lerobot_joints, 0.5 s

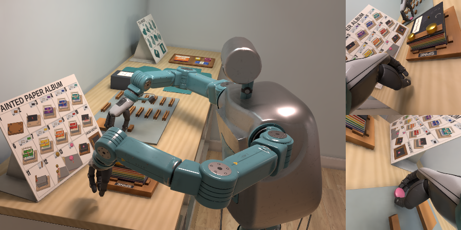R joints 94 72 -73 118 76 -62 22, 539 -285 23, 0 0 -100, 90 43 0, 27, tips 15 25 124, 24 67 125, 6 67 125. L joints 106 46 -82 82 110 -67 -36, 614 197 48, 0 0 -100, -36 93 -1, 10, tips 15 -34 125, 21 -59 125, 4 -59 125. Torso joints 154. Base. Camera 641 1315 717, -18 -92 -35, -98 16 9
{"right_j1.pos": 94.3, "right_j2.pos": 72.5, "right_j3.pos": -72.6, "right_j4.pos": 118.3, "right_j5.pos": 76.5, "right_j6.pos": -62.3, "right_j7.pos": 22.4, "right_grip.pos": 28, "right_thumb_x.pos": 15.4, "right_thumb_y.pos": 25.5, "right_thumb_z.pos": 123.9, "right_index_x.pos": 23.9, "right_index_y.pos": 67.3, "right_index_z.pos": 125.2, "right_middle_x.pos": 6.3, "right_middle_y.pos": 66.8, "right_middle_z.pos": 125.2, "left_j1.pos": 106.3, "left_j2.pos": 46.1, "left_j3.pos": -82.1, "left_j4.pos": 81.8, "left_j5.pos": 110.1, "left_j6.pos": -66.9, "left_j7.pos": -36.3, "left_grip.pos": 10, "left_thumb_x.pos": 15.3, "left_thumb_y.pos": -34.5, "left_thumb_z.pos": 124.7, "left_index_x.pos": 21.0, "left_index_y.pos": -59.3, "left_index_z.pos": 125.1, "left_middle_x.pos": 3.6, "left_middle_y.pos": -59.4, "left_middle_z.pos": 125.2, "t1.pos": 154.2, "forward.pos": 0.0, "left.pos": 0.0, "turn_left.pos": 0.0}

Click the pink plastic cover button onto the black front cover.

{"right_j1.pos": 95.3, "right_j2.pos": 72.3, "right_j3.pos": -71.7, "right_j4.pos": 118.2, "right_j5.pos": 77.6, "right_j6.pos": -63.7, "right_j7.pos": 22.1, "right_grip.pos": 12, "right_thumb_x.pos": 16.8, "right_thumb_y.pos": 40.2, "right_thumb_z.pos": 119.9, "right_index_x.pos": 22.9, "right_index_y.pos": 59.9, "right_index_z.pos": 123.4, "right_middle_x.pos": 6.1, "right_middle_y.pos": 59.4, "right_middle_z.pos": 122.8, "left_j1.pos": 106.3, "left_j2.pos": 46.1, "left_j3.pos": -82.1, "left_j4.pos": 81.8, "left_j5.pos": 110.1, "left_j6.pos": -66.9, "left_j7.pos": -36.3, "left_grip.pos": 10, "left_thumb_x.pos": 15.3, "left_thumb_y.pos": -33.9, "left_thumb_z.pos": 124.4, "left_index_x.pos": 20.9, "left_index_y.pos": -59.4, "left_index_z.pos": 125.0, "left_middle_x.pos": 3.5, "left_middle_y.pos": -59.6, "left_middle_z.pos": 125.3, "t1.pos": 154.2, "forward.pos": 0.0, "left.pos": 0.0, "turn_left.pos": 0.0}
